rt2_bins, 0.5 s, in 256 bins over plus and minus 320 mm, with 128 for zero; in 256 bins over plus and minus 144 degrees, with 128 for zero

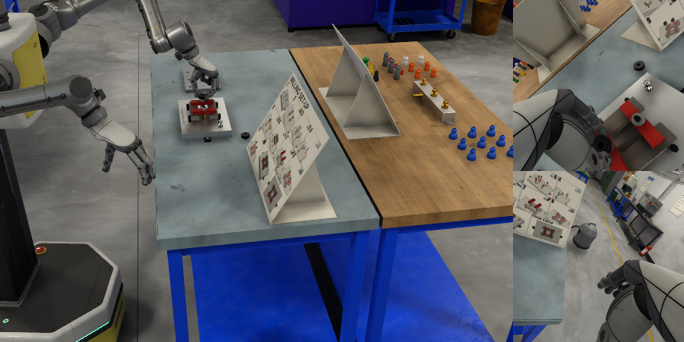R 502 -448 213, 0 1 -100, 94 -34 0, 104, tips 9 -10 133, 25 112 135, 6 113 135, -11 113 131. L 617 249 91, -19 0 -98, -98 -9 19, 20, tips 15 -31 134, 25 -67 135, 6 -67 135, -11 -45 62. Base. Camera 843 -1717 1035, -1 84 -54, 100 2 0

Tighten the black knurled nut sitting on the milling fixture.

0 128 128 128 128 128 128 0 128 128 128 128 128 128 128 128 128 128 128 128 128 128 128 128 128 79 242 128 128 128 128 128 128 128 128 128 128 127 128 128 128 128
